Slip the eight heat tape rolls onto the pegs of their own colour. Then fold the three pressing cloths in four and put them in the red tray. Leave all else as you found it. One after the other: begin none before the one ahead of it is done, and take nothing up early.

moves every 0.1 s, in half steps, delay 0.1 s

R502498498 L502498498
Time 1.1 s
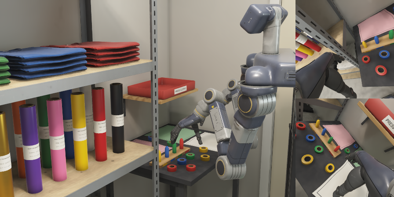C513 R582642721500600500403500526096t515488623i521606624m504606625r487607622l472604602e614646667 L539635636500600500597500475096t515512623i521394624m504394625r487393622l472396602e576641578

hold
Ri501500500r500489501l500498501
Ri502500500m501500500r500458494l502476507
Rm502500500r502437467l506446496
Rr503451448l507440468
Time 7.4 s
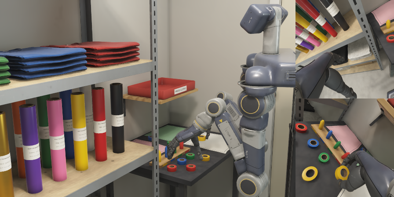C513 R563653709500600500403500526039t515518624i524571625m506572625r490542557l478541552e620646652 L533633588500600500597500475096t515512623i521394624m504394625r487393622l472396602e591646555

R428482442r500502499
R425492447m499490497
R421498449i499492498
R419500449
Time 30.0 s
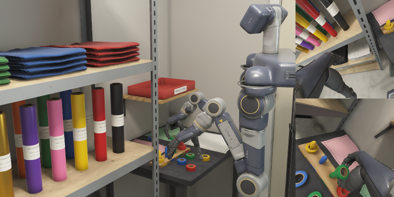C513 R530654706500600500403500526039t515519624i524573625m506572625r490542556l478541551e609645667 L533633588500600500597500475096t515512623i521394624m504394625r487393622l472396602e591646555

hold
hold
hold
R502508498
R502518498
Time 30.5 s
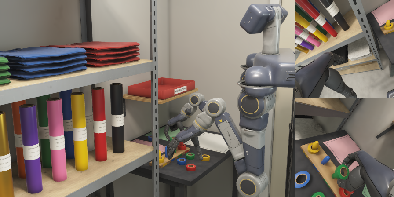C513 R530655706500600500403500526039t515519624i524573625m506572625r490542556l478541551e610645666 L533633588500600500597500475096t515512623i521394624m504394625r487393622l472396602e591646555

R504528500
R506536500
R506538500
R506540496
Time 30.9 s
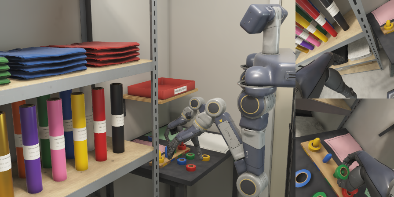C513 R530662706500600500403500526039t515519624i524574625m506573625r490542556l478541551e613646663 L533633588500600500597500475096t515512623i521394624m504394625r487393622l472396602e591646555

R504536496
R504532496
R504524496
R504518496
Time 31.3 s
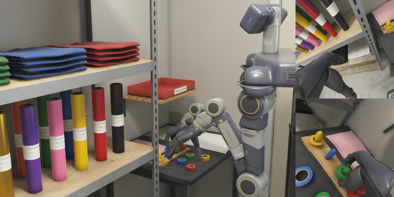C513 R530669706500600500403500526039t515520624i524574625m506573625r490542556l478541551e615646660 L533633588500600500597500475096t515512623i521394624m504394625r487393622l472396602e591646555

hold
hold
hold
hold
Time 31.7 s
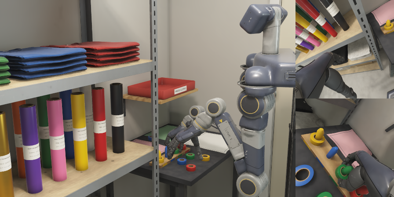C513 R530671706500600500403500526039t514520624i524574625m506574626r490542556l478541551e615646660 L533633589500600500597500475096t515512623i521394624m504394625r487393622l472396602e591646555

R504500496t501508499i499495500m500495499
Rt501500500i500499500m500499500
Rt500498500i500501500m500501500
Rt500497500i500502500m500502500
Rt500496500i500503500m500503500
Rt501493500i500508499m500508499r500499502l500499501
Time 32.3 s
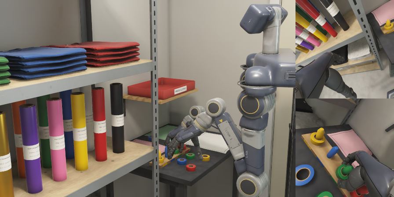C513 R531671706500600500403500526044t514517624i524577626m506577626r490542556l478541551e616646660 L533633588500600500597500475096t515512623i521394624m504394625r487393622l472396602e591646555

R500498500t501488500i500512500m500515499r500497503l501497503
Rm500511499r500499506l501498505
Rm500505500r500500504
Rr500499503
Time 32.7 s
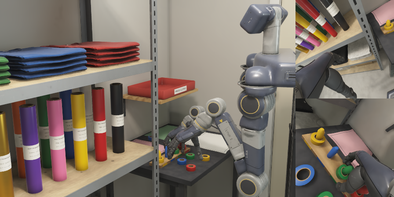C513 R531671706500600500403500525068t515506624i524589626m506590625r490540561l479539555e615646660 L533633588500600500597500475096t515512623i521394624m504394625r487393622l472396602e591646555

Rt500499500r500500502l500500502
Rr500500502
Rr500500502l500500502
Rr500500502
Rr500500502l500500502
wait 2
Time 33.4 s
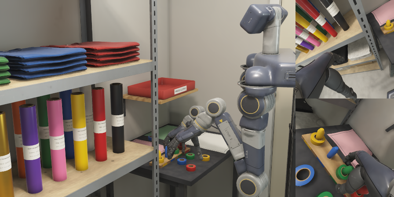C513 R531671706500600500403500526070t515504624i524589626m506590625r490540566l478539559e615646660 L533633588500600500597500475096t515512623i521394624m504394625r487393622l472396602e591646555

R502482500t500499500i500501500
R502462500
R500440502
R502430498
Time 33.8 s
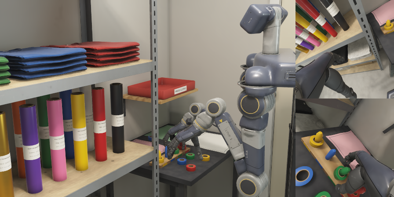C513 R531664706500600500403500526071t515504624i524590626m506590625r490540566l478539560e613646662 L533633588500600500597500475096t515512623i521394624m504394625r487393622l472396602e591646555

R509436477
R517452455
R526476436
R530496430
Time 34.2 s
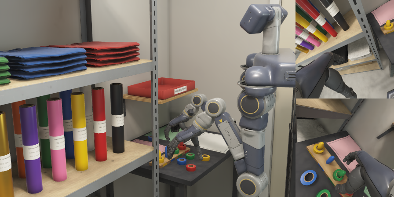C513 R534654698500600500403500526071t515504624i524590626m506590625r490540566l478539560e614646661 L533633588500600500597500475096t515512623i521394624m504394625r487393622l472396602e591646555

R524518430
R516532437
R511542449
R508544463
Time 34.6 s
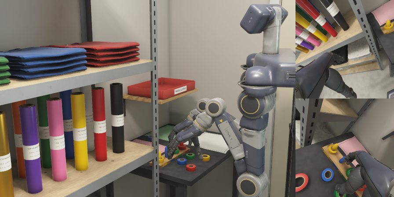C513 R537660684500600500403500525071t515504624i524590626m506590625r490540566l478539560e624646653 L533633588500600500597500475096t515512623i521394624m504394625r487393622l472396602e591646555

R506538474
R503528480
R501514488
hold
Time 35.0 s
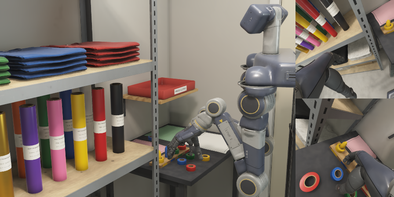C513 R538666680500600500403500525071t515504624i524590626m506590625r490540566l478539560e629645649 L533633588500600500597500475096t515512623i521394624m504394625r487393622l472396602e591646555

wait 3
R502506500t500505500i500498500m500496500
R502512498t500506500i500497500m500495500
R502520498i500497500
R502526498t500502500i500497500m500498500
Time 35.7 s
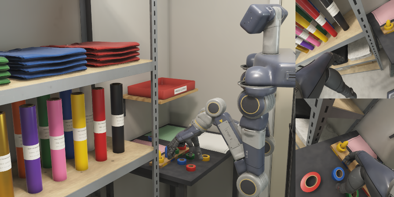C513 R538668680500600500403500526063t515508624i524588626m506586625r490540566l478539560e630645649 L533633588500600500597500475096t515512623i521394624m504394625r487393622l472396602e591646555

R502528498t500503500i499500500m500499500
R502524498t500508500i500498500m500496500r500501498l501500499e505496486
R502520498t500499500m500499500r500501500l501500500
R500512500t500497500r500500501
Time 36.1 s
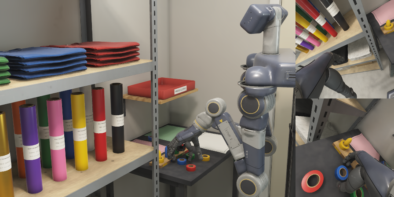C513 R538674679500600500403500526056t515514624i524586626m506583625r490540565l479539559e632644646 L533633588500600500597500475096t515512623i521394624m504394625r487393622l472396602e591646555

Rm500502500
R502500500m500501500
hold
hold
Rt500505500i500497500m500496500
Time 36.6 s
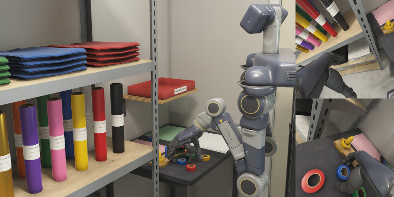C513 R538675679500600500403500526060t515509624i524585626m506584625r490540566l479539559e632644646 L533633588500600500597500475096t515512623i521394624m504394625r487393622l472396602e591646555

Rt500513500i500489500m500488500
Ri500489500m500488500
Rt500506500m500493500
Rt500503499i500500499m500499499r500500499
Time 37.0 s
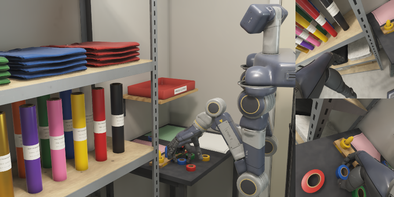C513 R538675679500600500403500526041t515518625i524575626m506575626r490540566l479539559e632644646 L533633588500600500597500475096t515512623i521394624m504394625r487393622l472396602e591646555

Rt501510498i499498499m500496498r500500497l500500498
Rt501517497i499495499m500493498
Rt501515497i499494499r500500497l501500497
Rt500516497i499491499m500490498r500500497
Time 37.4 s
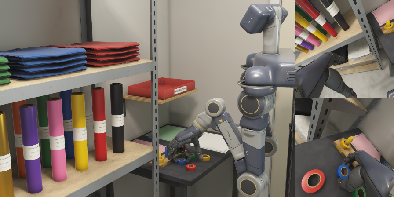C513 R538675679500600500403500526039t516521624i524575625m506575625r490540563l479539557e632644646 L533633588500600500597500475096t515512623i521394624m504394625r487393622l472396602e591646555

Rm500489497r500500497l501501497
Rr500500497
Rr500500497l500500498
Rr500501497l500500498
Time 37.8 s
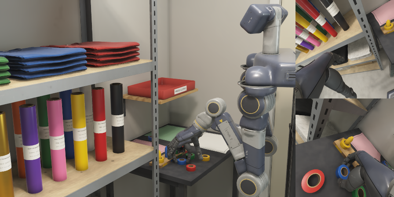C513 R538675679500600500403500526039t515520624i524574625m506574625r490540560l479540554e632644646 L533633588500600500597500475096t515512623i521394624m504394625r487393622l472396602e591646555

R502496500
R500480500
R500458502r499501498l500501499
R500438504
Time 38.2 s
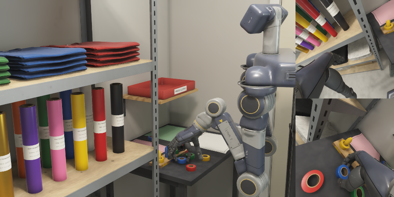C513 R538671680500600500403500526039t515520624i524574625m506574625r490541557l479540552e631644647 L533633588500600500597500475096t515512623i521394624m504394625r487393622l472396602e591646555

R502426504
R496420504r500502499l500501499
R485426509
R461448520
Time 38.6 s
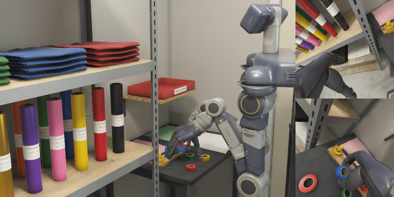C513 R536655681500600500403500526039t515520624i524574625m506574625r490543556l478541551e622646655 L533633588500600500597500475096t515512623i521394624m504394625r487393622l472396602e591646555

R442472530
R440494532
R448506529
R461512524
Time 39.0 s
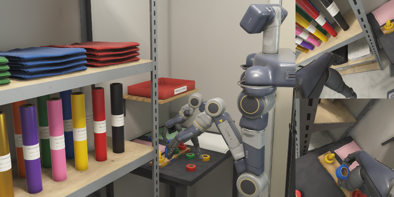C513 R524652688501600500403501525039t515520624i524574625m506574625r490543556l478542551e609645666 L533633588500600500597500475096t515512623i521394624m504394625r487393622l472396602e591646555

R475512518
R489508509
hold
hold
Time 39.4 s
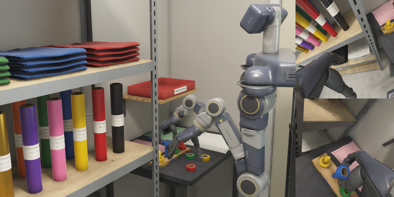C513 R520654690500600500403500525039t515520624i524574625m506574625r490543556l478542551e607645667 L533633588500600500597500475096t515512623i521394624m504394625r487393622l472396602e591646555

hold
R502508500
R502518502
R502530500
R502536498
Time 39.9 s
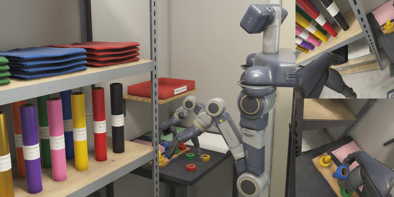C513 R520657691500600500403500525039t515520624i524574625m506574625r490543556l478542551e609645666 L533633588500600500597500475096t515512623i521394624m504394625r487393622l472396602e591646555

R502540498
R504542498
R504538498
R502532498
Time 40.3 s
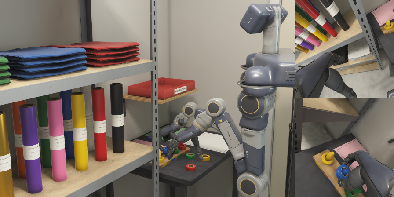C513 R520666691500600500403500526039t514520624i524574625m506575625r490543556l478542551e613646663 L533633588500600500597500475096t515512623i521394624m504394625r487393622l472396602e591646555

R500524498
R500516498
R500508498
hold
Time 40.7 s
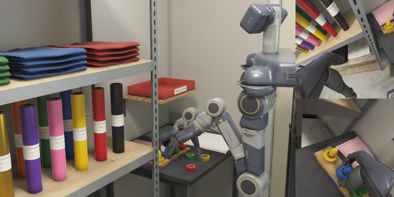C513 R520671691500600500403500526039t514520624i524574625m506575625r490543556l478542551e614646662 L533633588500600500597500475096t515512623i521394624m504394625r487393622l472396602e591646555

hold
hold
Rt500508499i500496500m500495499
Rt500499500i500499500m500499500
Rt500499500i500502500m500501500
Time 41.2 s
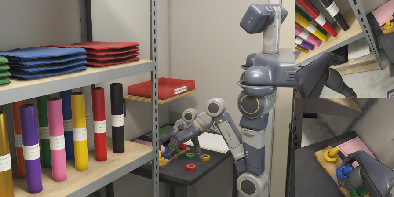C513 R520671691500600500403500526040t514519624i524574626m506575625r490543556l478542551e614646662 L533633588500600500597500475096t515512623i521394624m504394625r487393622l472396602e591646555

Rt500498500i500503500m500503500
Rt500497500i500504500m500504500
Rt501492500i500507500m500508500r500499502l500499501
Rt501487500i500512500m500512500r500497503l501497503
